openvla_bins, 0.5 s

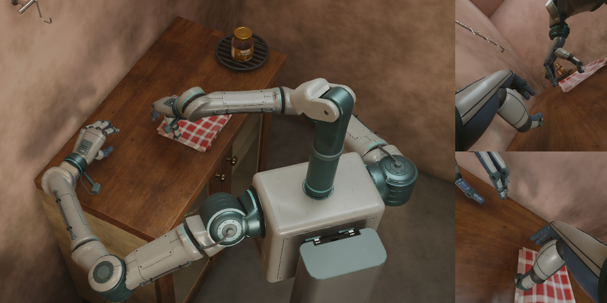R -183 -73 1846, -7 56 82, -69 -63 37, 79, tips 15 0 122, 21 95 122, 4 95 123, -13 95 119, -28 95 102. L -327 -36 1796, 34 -14 93, -31 92 25, 41, tips 15 -16 122, 21 -73 123, 4 -72 123, -13 -73 120, -28 -79 107. Camera 2358, 1 -61 -79

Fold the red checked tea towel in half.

147 137 121 131 92 82 219 128 128 128 128 128 128 128 128 128 128 128 128 128 128 128 128 128 128 128 128 128 113 128 128 128 128 128 128 128 128 128 128 128 128 128 128 128
